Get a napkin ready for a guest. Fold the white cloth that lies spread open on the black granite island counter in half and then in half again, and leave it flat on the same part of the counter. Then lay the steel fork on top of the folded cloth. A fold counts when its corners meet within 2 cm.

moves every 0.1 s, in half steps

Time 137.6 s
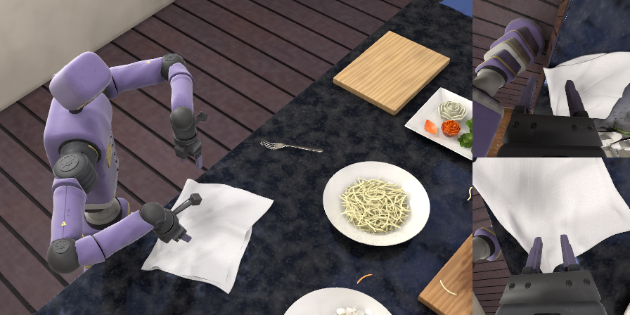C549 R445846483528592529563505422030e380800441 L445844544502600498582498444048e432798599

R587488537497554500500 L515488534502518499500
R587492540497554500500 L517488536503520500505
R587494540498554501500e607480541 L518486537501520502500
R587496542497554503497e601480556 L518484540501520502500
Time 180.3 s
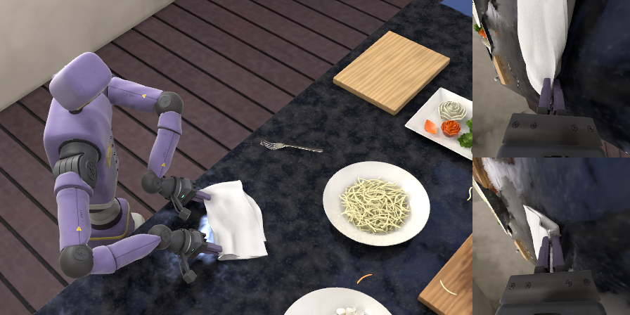C549 R466858476575564515437577488004e385807442 L457858521575564515437577488003e431802563

hold
R498494501501502494500
R498492504501500489500
R498490507503498487500e490512500
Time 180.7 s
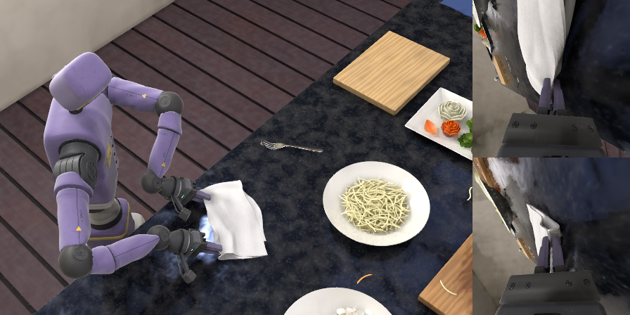C549 R466857477579560516441580488004e385807442 L457858521575564515437577488003e431802563

R498488507504498483500e475540505
R495486504505500478500e455568511
R495480497504502473500e443584522
R495476497506504469500e443584532
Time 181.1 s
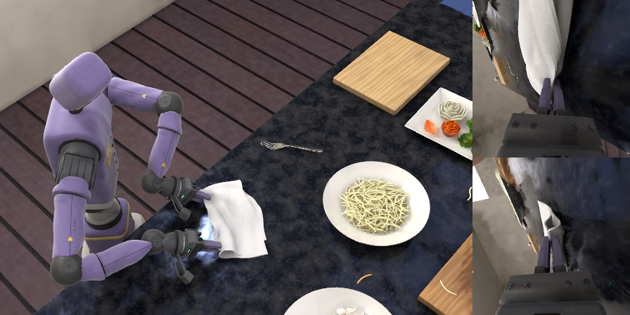C549 R466854477588545518456589492004e376820444 L457859521575564515437577488003e431802563

R494476499506502469500e451576538
R494476502504500471500e461564540
R494478502505500472500e469552538
R494482502505502475500e477538532
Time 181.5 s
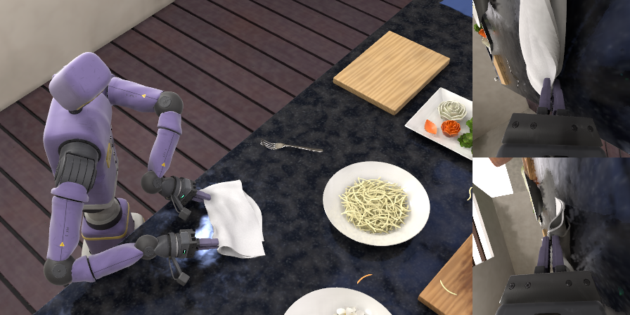C549 R465850477595524519476597496004e366834453 L457858521575564515437577488003e431802563

R494486502505502481495e485526526
R495490504501500489500
hold
hold
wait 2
